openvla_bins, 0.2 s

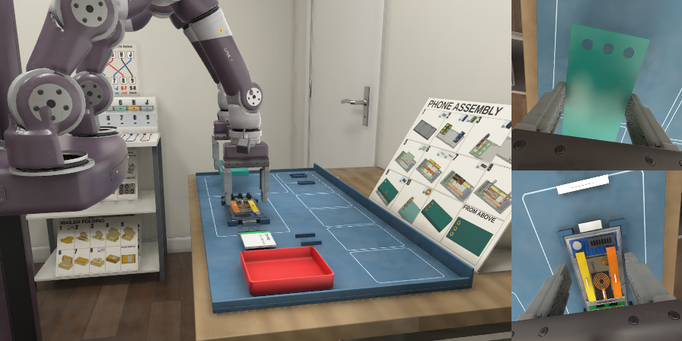R -21 60 931, 1 98 22, -99 4 -16, 70. L -69 -18 1186, 0 97 23, 99 -4 16, 75. Base. Camera 324, -1 -97 -22

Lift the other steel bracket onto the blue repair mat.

125 124 144 128 128 128 190 128 128 128 128 128 128 177 128 128 128
